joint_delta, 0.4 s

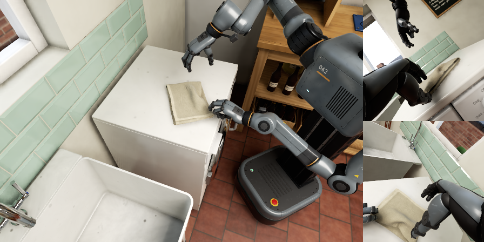R joints 113 122 -103 141 78 -67 55, 470 -353 225, -1 -1 -100, 98 -18 -1, 79, tips 13 -9 123, 27 86 125, 6 86 125, -13 42 61. L joints 13 7 -62 108 -17 -29 31, 433 -232 42, 41 -56 -72, -43 58 -69, 38, tips 17 -19 124, 26 -74 125, 6 -74 125, -13 -40 67. Torso joints 598. Camera 832 294 825, -24 -56 -80, -91 42 -2

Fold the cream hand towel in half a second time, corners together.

R500500500500500500500501t500500500i500500500m500500500r500500500 L502494502488500506500501t500500500i500500500m500500500r500500500
